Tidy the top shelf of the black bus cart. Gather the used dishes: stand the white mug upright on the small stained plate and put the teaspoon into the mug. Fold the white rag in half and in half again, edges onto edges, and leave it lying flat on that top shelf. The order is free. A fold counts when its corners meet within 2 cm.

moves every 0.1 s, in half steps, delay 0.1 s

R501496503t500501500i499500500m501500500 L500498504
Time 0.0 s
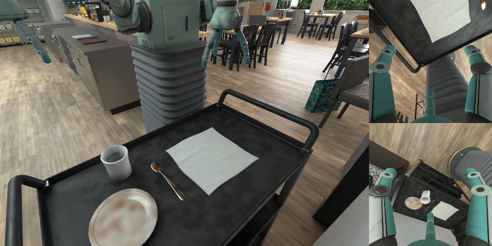C535 R383529381500600500579500562142t500418647i571541647m429541647e451483377 L528540405500600500421500438142t500582647i571459647m429459647e574485459

R507502500500494500500t500509500i492496500m508496500
R519512493500486500500t500512500i490494500m510494500
R534526484500476500500t500511500i491494500m509494500
R548536476500466500500t500508499i497498499m503498499
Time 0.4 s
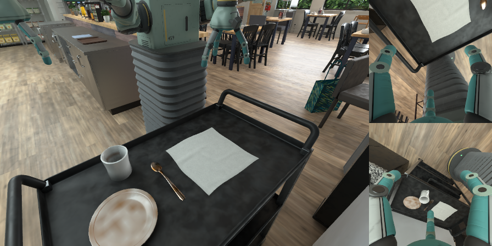C535 R385531379500600500574500567125t500430647i561535647m439535647e454484377 L528540405500600500421500438142t500582647i571459647m429459647e574485459

R556544471500460500500t500505500i497498500m503498500
R560548469500456500500t500499500i499500500m501500500
R560548469498454499500t500502501i488493501m512493501
R561548470498454499500t500499500i498499500m502499500
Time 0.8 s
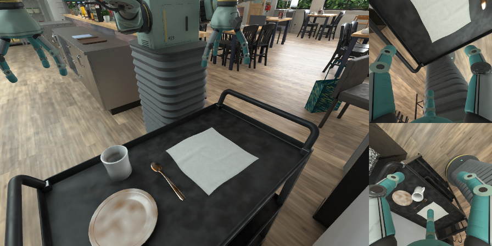C535 R395540373500600501555500584116t500433647i557533647m443533647e464490378 L528540405500600500421500438142t500582647i571459647m429459647e574485459

R560548469498454499500t500506501i493496501m507496501
R560548469500456500500t500500499i504502499m496502499
R561548467500456500500
R562548468500456500500t500498499e551548516
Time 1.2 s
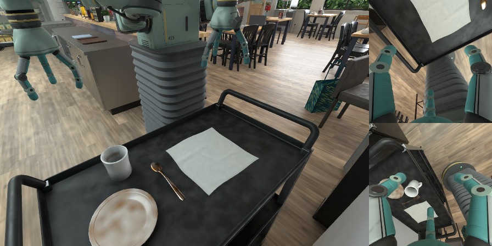C535 R406549367500600500529500596112t500435647i555532647m445532647e474496381 L528540405500600500421500438142t500582647i571459647m429459647e574485459

R562548468500454500500
R561548467498454499500
R561548467498454499500 L501496503
R560548469498456499500
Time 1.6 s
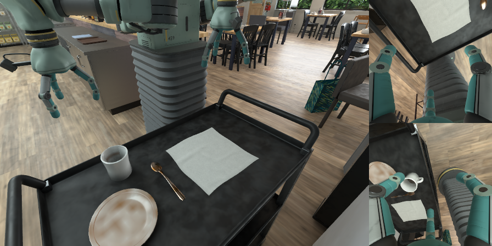C535 R417558360500600500502500600115t500434646i557533647m443533647e482503384 L528540405500600500421500438142t500582647i571459647m429459647e574485459

R560548469500456500500
R560548469500456500500
R561548467498454499500
R561548467498454499500
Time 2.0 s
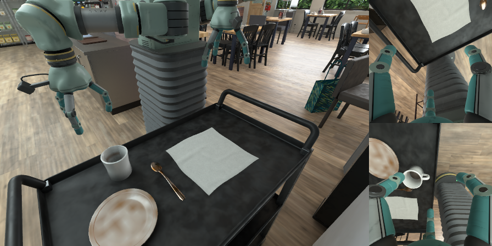C535 R427567354500600501474499597115t500434646i557533647m443533647e489509387 L528540405500600500421500438142t500582647i571459647m429459647e573485459

R560546469497456501500
R559544471500458500500 L500498504
R551538475500462500500
R541530481498470499500
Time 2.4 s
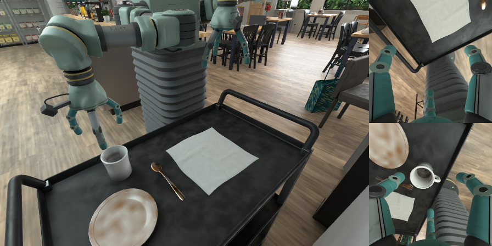C535 R437576348500600501450499586115t500434646i557533647m443533647e493515390 L528540405500600500421500438142t500582647i571459647m429459647e573485459

R525518487498480499500
R512508496
hold
hold
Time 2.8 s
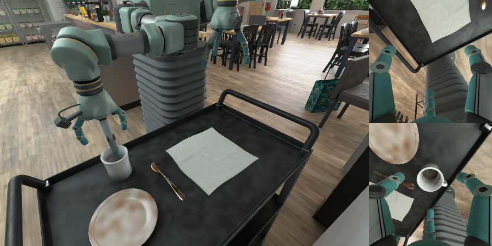C535 R441579346500600500442500582115t500434646i557533647m443533647e494517391 L528540405500600500421500438142t500582647i571459647m429459647e573485459

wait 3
R500494504
R500492504
hold
R500494504
hold
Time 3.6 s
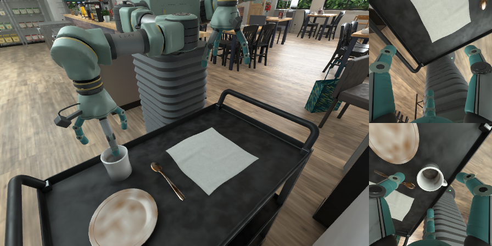C535 R441578346500600500442500582115t500434646i557533647m443533647e494517391 L528540405500600500421500438142t500582647i571459647m429459647e573485459

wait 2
R501516503t500503500i498499500m502499500
R502538504
R501560506t500502500
R502566504499500502500
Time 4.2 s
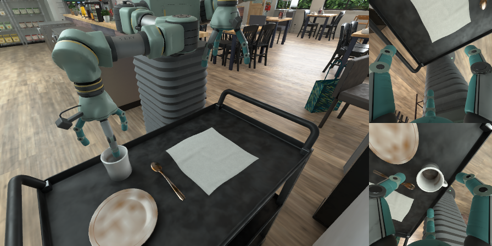C535 R441582346500600500442500582111t500437646i555532646m445532646e494521392 L528540405500600500421500438142t500582647i571459647m429459647e573485459

R501566503
R501564503
R500556504
R500548504
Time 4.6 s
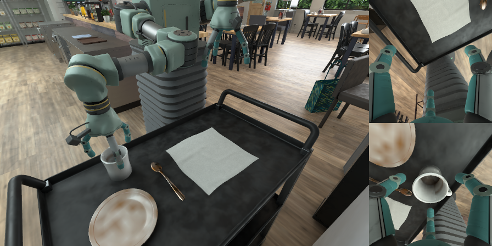C535 R441594346499600500442499582111t500437646i555532646m445532646e494531393 L528540405500600500421500438142t500582647i571459647m429459647e573485459

R500528504
hold
hold
hold
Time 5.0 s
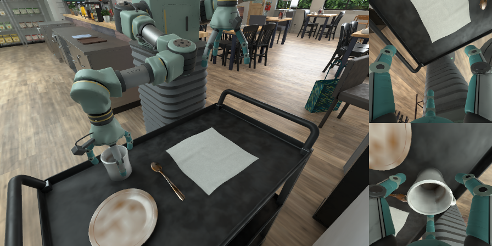C535 R441600347500600500442500582111t500437646i555532646m445532646e493535394 L528540405500600500421500438142t500582647i571459647m429459647e573485459

Rt500503500i496498500m504498500
Ri495497500m505497500
Rt500503500
Rt500503500i495497500m505497500
Ri495497500m505497500
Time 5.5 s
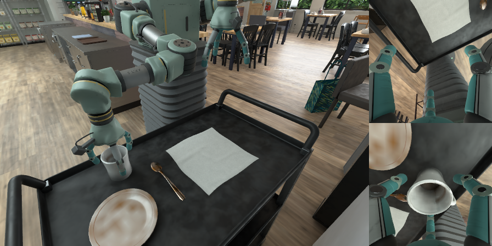C535 R441600347500600500442500582102t500440646i551529646m449529646e493535394 L528540405500600500421500438142t500582647i571459647m429459647e573485459

Rt500503500i495497500m505497500
Rt500503500i495497500m505497500
Rt500504500i495497500m505497500
Rt500504500i495497500m505497500
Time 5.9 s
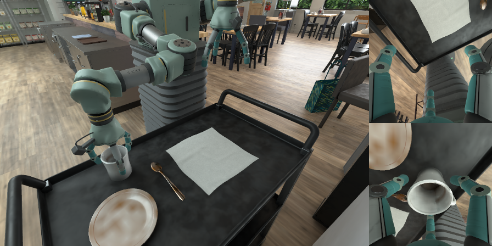C535 R441600347500600500442500582091t500444646i545526646m455526646e493535394 L528540405500600500421500438142t500582647i571459647m429459647e573485459

Rt500504500i495497500m505497500
Rt500504500i496498500m504498500
Rt500505500i496498500m504498500
Rt500505500i496498500m504498500
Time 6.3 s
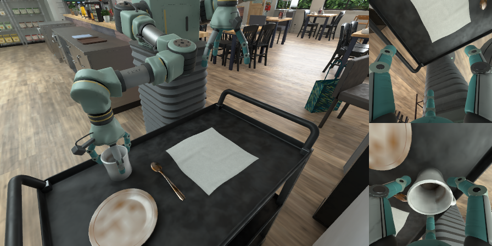C535 R441600347500600500442500582079t500449646i539523646m461523646e493535394 L528540405500600500421500438142t500582647i571459647m429459647e573485459

Rt500505500i496498500m504498500
Rt500505500i496498500m504498500
Rt500505500i496498500m504497500
Rt500505500i501500500m500500501
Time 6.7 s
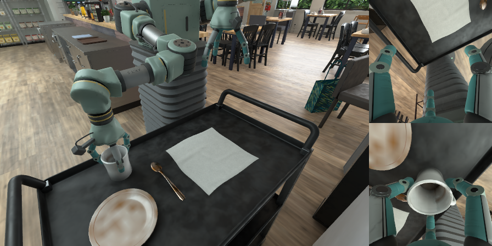C535 R441600347500600500442500582070t500455646i536521647m464521647e493535394 L528540405500600500421500438142t500582647i571459647m429459647e573485459

Rt500508499i490494498m510494498
Rt500516496i479488493m521488493
Rt500523494i470483488m529483488
Ri472484489
hold
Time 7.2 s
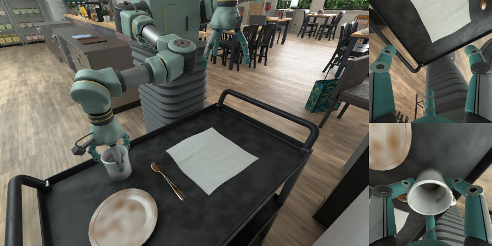C535 R441600347500600500442500582066t500457646i534520646m466520646e493535394 L528540405500600500421500438142t500582647i571459647m429459647e573485459

hold
R504474493
R508454479
R516442456498498499500
R523446437500496500500
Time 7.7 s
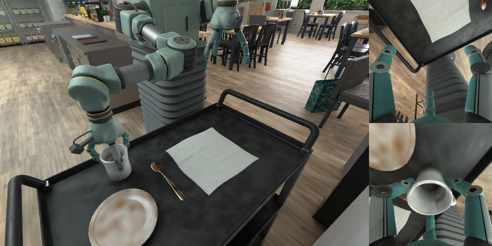C535 R442595343500600500442500582064t500457646i533518646m466522646e493531392 L528540405500600500421500438142t500582647i571459647m429459647e573485459

R534464413500492500500i475487490m526481489
R540480395500492500500i478489492m525478489
R544494388498490499500
R543498390498492499500i481491493m523476489
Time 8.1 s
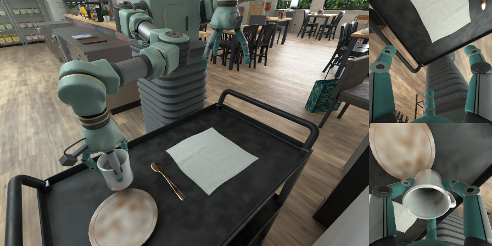C535 R448591325500600500438499579062t500456646i529516645m468524646e485528386 L528540405500600500421500438142t500582647i571459647m429459647e573485459

R538508406498492499500
R530518427m523475489
R519528455
R510532476m523474488
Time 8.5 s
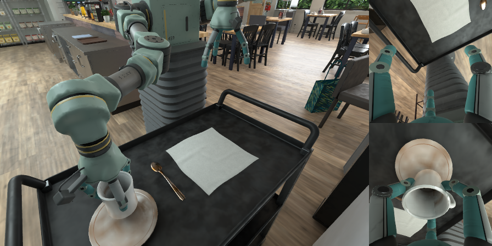C535 R454594310499600501436499576062t500456646i528517645m466522647e471530379 L528540405500600500421500438142t500582647i571459647m429459647e574485459

R505530492
R503524499
hold
R499502506i484492494m523474488
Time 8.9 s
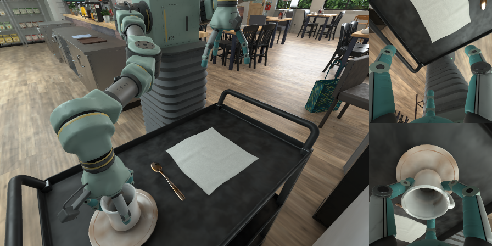C535 R454600309500600500436500577062t500455646i527517645m465521646e467533378 L528540405500600500421500438142t500582647i571459647m429459647e574485459

hold
hold
Ri486492495
R501498506t500519496i486493495m522478490
Rt500513499i494497499m515481494
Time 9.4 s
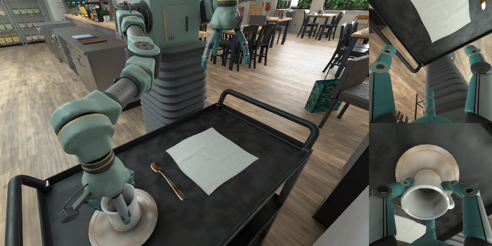C535 R454600309500600500436500577062t500455646i526517645m465521646e467533378 L528540405500600500421500438142t500582647i571459647m429459647e574485459

Rt500497504i510506505m499496503
Rt500476503i530517505m479509504
Rt500466499i536520502m470517501
Rt500473497i534519497m470520497
Rt500486497i520511496m481513496
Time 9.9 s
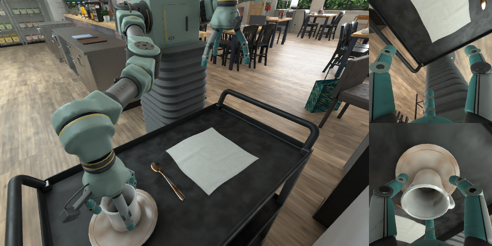C535 R455600309500600500436500576120t500427649i556533650m442531650e467533378 L528540405500600500421500438142t500582647i571459647m429459647e574485459

Ri510505497
Rt500496499
hold
R500494504t500502500i499499500m502499500
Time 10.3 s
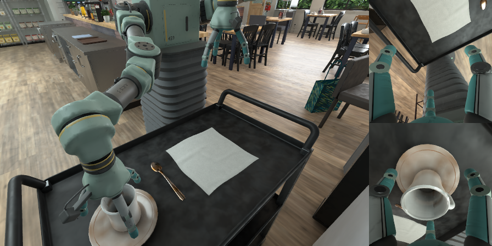C535 R454600309500600500436500577142t500418647i570541647m429540647e467533378 L528540405500600500421500438142t500582647i571459647m429459647e574485459

R500476504t500513500i491495500m509495500
R499452506i490494500m510495500
R499424506t500510499i491495499m509495499
R500410507t500506499i491495499m508495499
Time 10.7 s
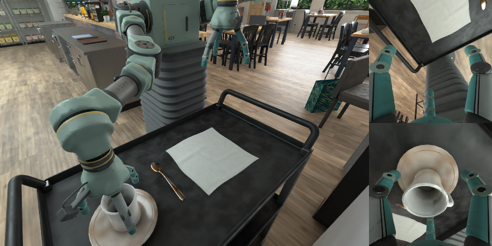C535 R454596309500600500436500577126t500430647i561535647m438535647e469530378 L528540405500600500421500438142t500582647i571459647m429459647e574485459

R500426507t500505500i491495500m509495500
R500456507t500505500i490494500m510494500e502460497
R499486506t500506500i491495500m509495500e496464495
Rt500507500i496498500m504498500e493462493
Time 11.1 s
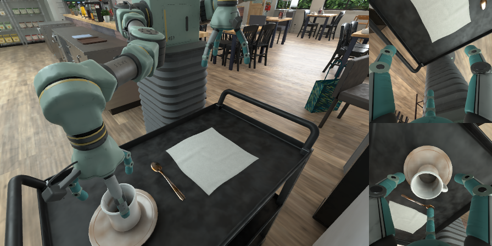C535 R454585309500600500436500577104t500437647i551529647m449529647e471522378 L528540405500600500421500438142t500582647i571459647m429459647e574485459

Rt500508500i497498500m503498500e490470494
Rt500498500i497498500m503498500e488474493
R505488508500496500500t500504501i487492499m513493499e494468499
R514474516500486500500t500503500i496498500m504498500
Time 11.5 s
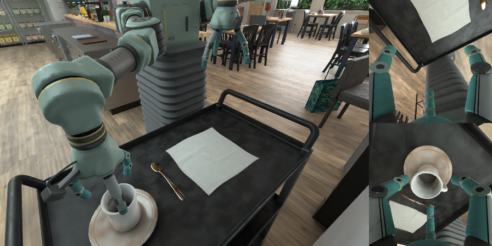C535 R454585309500600500436500577094t500442647i546526647m454526647e471516378 L528540405500600500421500438142t500582647i571459647m429459647e574485459

R522464521499476502500t500513500i491495496m508495496
R527470524499466502500t500511500i490494489m510494489
R527482524500460500500t500511498i488493487m511494489
R527494524500456500500t500511492i490494490m511494490
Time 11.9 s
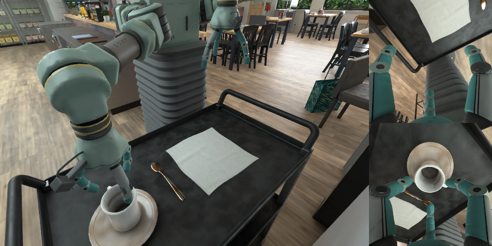C535 R458581312500600500425500566065t500454647i532518640m467519640e477510380 L528540405500600500421500438142t500582647i571459647m429459647e574485459

R528498527500454500500t500512488i492495496m509495495
R531500529500454500500t500511489i497498499m503498498
R531500529500454500500t500509493i497498500m504498499
R531500529500456500500t500507497
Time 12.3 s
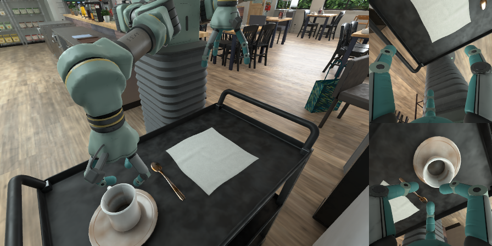C535 R463581316500600500410500543042t500469634i524513633m476514633e483507384 L528540405500600500421500438142t500582647i571459647m429459647e574485459

R531500529500456500500t500504500i496498498m504498498
R530502528500456500500i488493493m512493493
R531504526500454500500t500495501i499500500m500500501
R529506525500454500500t500501499i503502502m497502502
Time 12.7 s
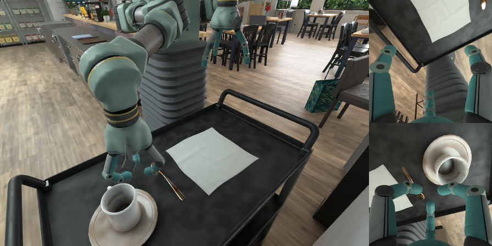C535 R469582320500600500401500516028t500473634i517509629m483510629e488505387 L528540405500600500421500438142t500582647i571459647m429459647e574485459

R529508525500454500500m494503503
R526510523500456500500
R527516524500456500500
R532526527500456500500
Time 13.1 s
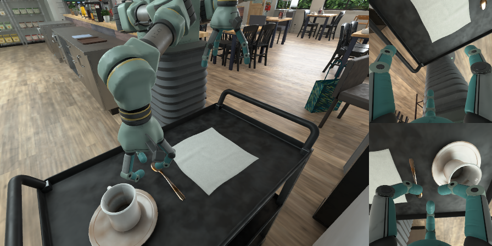C535 R474584323500600500401500488035t500474633i522513633m478512632e492504390 L528540405500600500421500438142t500582647i571459647m429459647e574485459

R538540533500456500500
R538552533499456502500
R535558531499456502500
R532562527500456500500
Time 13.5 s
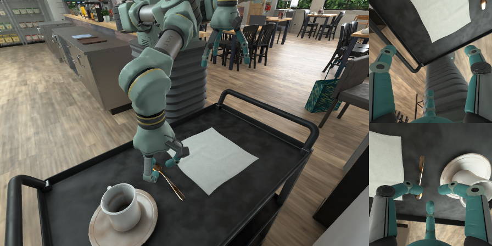C535 R480592328500600500407500462035t500474633i522513633m478513632e496507393 L528540405500600500421500438142t500582647i571459647m429459647e574485459

R527558524500460500500
R522548521500468500500
R516532515500478500500
R510514511500488500500
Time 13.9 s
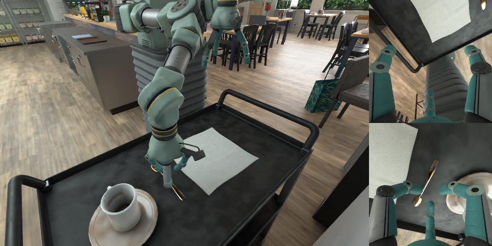C535 R485602332500600500419500442035t500474633i522513633m478513632e498511395 L528540405500600500421500438142t500582647i571459647m429459647e573485459

R503504507
hold
hold
R498516499500498500500
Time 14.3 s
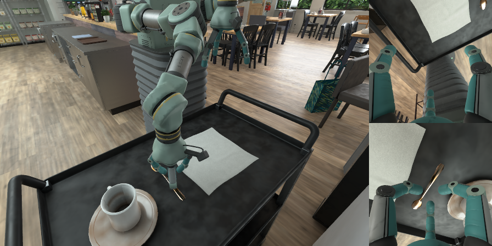C535 R486603332500600500421500439035t500474633i522513633m478513632e498512395 L528540405500600500421500438142t500582647i571459647m429459647e573485459

R497536493500496500500
R498552492
R497552493
R498542499498498499500
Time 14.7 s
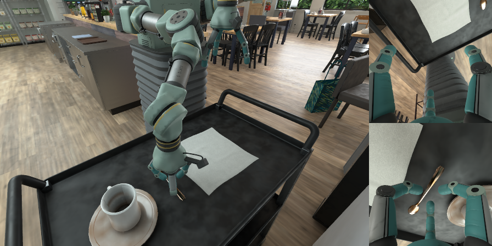C535 R485611331499600500422500437035t500474633i522513633m478513632e496518393 L528540405500600500421500438142t500582647i571459647m429459647e573485459

R499530502
R500520504
R500514504
R501508503
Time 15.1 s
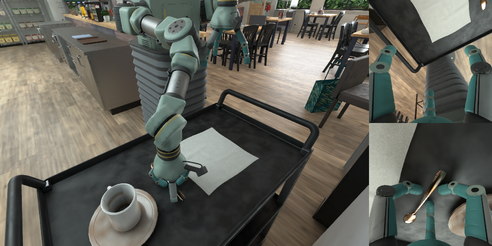C535 R485616331500600500422500437035t500475632i522513632m478512632e495522392 L528540405500600500421500438142t500582647i571459647m429459647e574485459

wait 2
R500504504
Rm500501501
hold
Rt500504501i497498501m503499501
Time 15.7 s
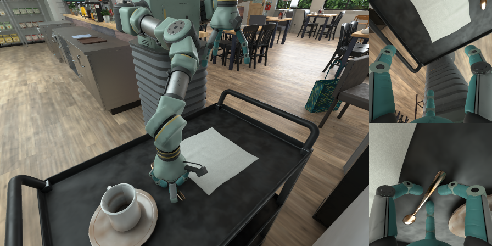C535 R485616330500600499422500437034t500475632i521513632m478512632e494522392 L529540405500600500421500438142t500582647i571459647m429459647e573485459

R500500504m504498501
R500496504t500504501i496498501
Rt500503500i496498500m504498500
Rt500503500i496497500m504498500
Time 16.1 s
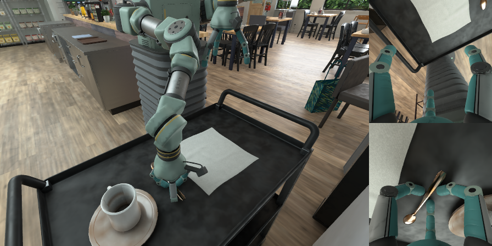C535 R485616331500600500422500437025t500480633i518510633m482510632e495522392 L528540405500600500421500438142t500582647i571459647m429459647e573485459

Rt500503500i496497500m504498500
Rt500503500i496497500m504498500
Rt500503500i496498500m504498500
Rt500501500i496498500m504497500
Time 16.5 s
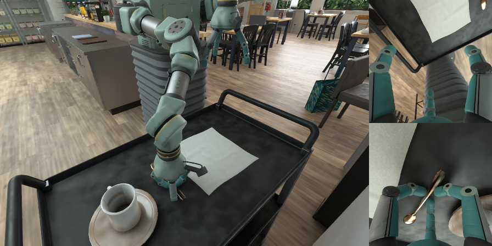C535 R485616331500600500422500437016t500483632i513508633m487508632e495522392 L528540405500600500421500438142t500582647i571459647m429459647e573485459

Rt500499500i496497500m504497500
R499496502i496497500m500499500
R501490503t500499500i496497500m499500500
R500482504i496497500
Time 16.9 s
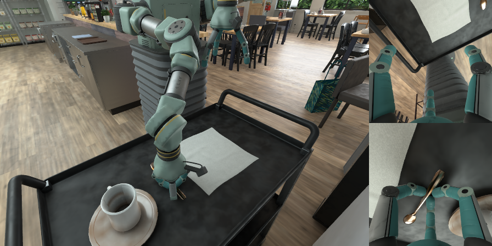C535 R485616331500600500422500437013t500481633i509506633m488507633e495522392 L528540405500600500421500438142t500582647i571459647m429459647e573485459

R500476504i495497500
R500474504t500501500i497498499
R501472503t500504499i497498497m504498498
R501470503t500505498i497497496m505497497
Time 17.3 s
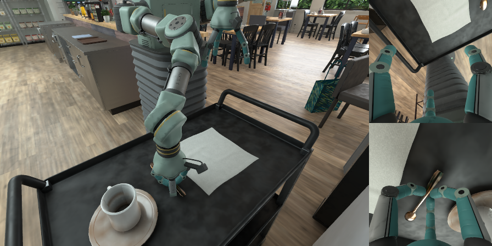C535 R485612331500600499422500437010t500482633i506504633m488507632e496519393 L528540405500600500421500438142t500582647i571459647m429459647e573485459

R499470502
R498470503t500505497i497497497m504498498
R498478503
hold
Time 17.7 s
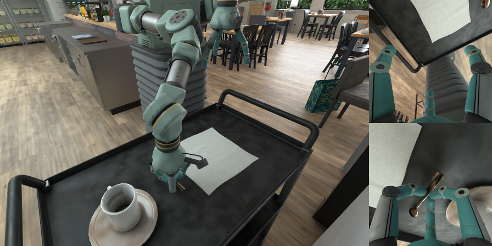C535 R485608331500600500422500437007t500483633i505504631m491506631e496516393 L528540405500600500421500438142t500582647i571459647m429459647e573485459

hold
hold
R501480503 L503510507496492502500t500496500i496502500m504502500
R501466503 L504526512491484504500t500488500i489506500m511506500
R501452503 L508546517486474508500t500488500i490506500m510506500
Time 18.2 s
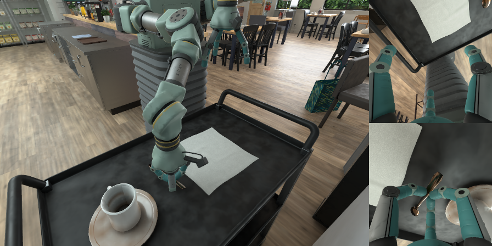C535 R485607330500600500422500437007t500483633i505504631m491506631e497514393 L528541405500600499423499436142t500579647i568460647m432460647e575487460

R501452506 L509558520482466510500t500490500i491506500m509506500
R500452504 L511564521481462512500t500494500i491506500m509506500
R500452504 L508566521480460513500t500495500i490506500m510505500
R498454503 L508568521480460513500t500495500i490505500m510505500
